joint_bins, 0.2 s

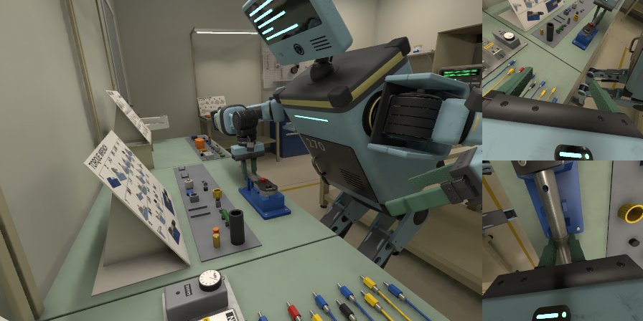R joints 111 42 -83 139 -94 96 6, 329 -150 53, -4 -1 -100, 100 1 -4, 24. L joints 135 127 -89 128 140 -78 -64, 274 405 195, 34 -75 -58, -91 -41 0, 110. Torso joints 332. Base. Camera 631 651 368, -31 -91 -28, -94 34 -6

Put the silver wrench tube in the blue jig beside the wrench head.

128 125 128 127 128 128 130 0 128 128 128 128 128 128 128 255 128 128 128 128
